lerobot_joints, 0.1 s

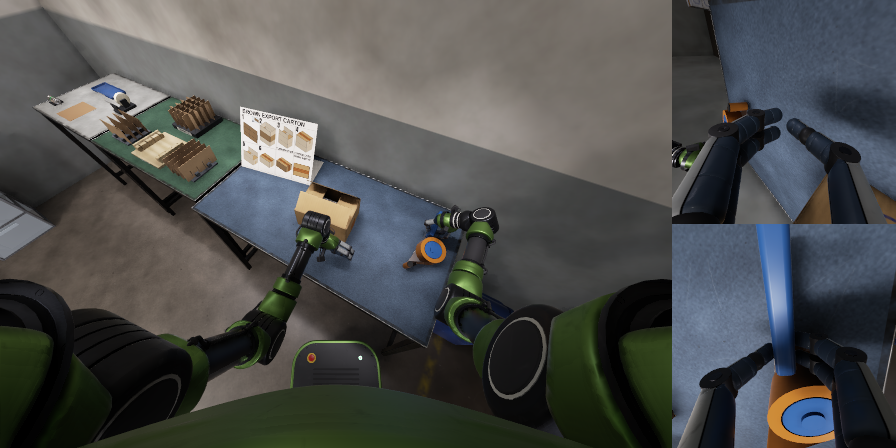R joints 32 21 69 51 -86 82, 600 -417 60, 23 8 -97, -47 -86 -18, 16, tips 0 -16 145, 12 17 147, -12 17 147. L joints -21 9 90 5 -91 -91, 478 -47 80, -18 -68 -71, 35 63 -69, 5, tips 0 12 146, 12 -11 146, -12 -11 147. Torso joints 696. Base. Head 0 57. Camera 105 -2 889, 54 0 -84, 0 -100 0
{"right_j1.pos": 32.3, "right_j2.pos": 21.1, "right_j3.pos": 69.1, "right_j4.pos": 51.2, "right_j5.pos": -85.9, "right_j6.pos": 81.8, "right_grip.pos": 13, "right_thumb_x.pos": 0.0, "right_thumb_y.pos": -16.2, "right_thumb_z.pos": 144.6, "right_index_x.pos": 11.5, "right_index_y.pos": 16.9, "right_index_z.pos": 146.6, "right_middle_x.pos": -11.5, "right_middle_y.pos": 16.7, "right_middle_z.pos": 146.6, "left_j1.pos": -21.1, "left_j2.pos": 8.8, "left_j3.pos": 90.0, "left_j4.pos": 4.5, "left_j5.pos": -91.3, "left_j6.pos": -90.7, "left_grip.pos": 4, "left_thumb_x.pos": 0.0, "left_thumb_y.pos": 11.6, "left_thumb_z.pos": 145.7, "left_index_x.pos": 11.5, "left_index_y.pos": -10.5, "left_index_z.pos": 146.3, "left_middle_x.pos": -11.5, "left_middle_y.pos": -10.6, "left_middle_z.pos": 146.5, "t1.pos": 696.3, "forward.pos": 0.0, "left.pos": 0.0, "turn_left.pos": 0.0, "pan.pos": 0.0, "tilt.pos": 57.1}

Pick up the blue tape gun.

{"right_j1.pos": 39.7, "right_j2.pos": 11.2, "right_j3.pos": 81.9, "right_j4.pos": 62.0, "right_j5.pos": -83.5, "right_j6.pos": 76.7, "right_grip.pos": 1, "right_thumb_x.pos": 0.0, "right_thumb_y.pos": 4.7, "right_thumb_z.pos": 134.5, "right_index_x.pos": 11.5, "right_index_y.pos": -2.7, "right_index_z.pos": 138.8, "right_middle_x.pos": -11.5, "right_middle_y.pos": -1.6, "right_middle_z.pos": 139.1, "left_j1.pos": -21.1, "left_j2.pos": 8.8, "left_j3.pos": 90.0, "left_j4.pos": 4.5, "left_j5.pos": -91.3, "left_j6.pos": -90.7, "left_grip.pos": 4, "left_thumb_x.pos": 0.0, "left_thumb_y.pos": 12.1, "left_thumb_z.pos": 145.5, "left_index_x.pos": 11.5, "left_index_y.pos": -10.4, "left_index_z.pos": 145.8, "left_middle_x.pos": -11.5, "left_middle_y.pos": -10.5, "left_middle_z.pos": 146.6, "t1.pos": 696.3, "forward.pos": -0.1, "left.pos": -0.1, "turn_left.pos": 0.0, "pan.pos": 0.2, "tilt.pos": 57.1}
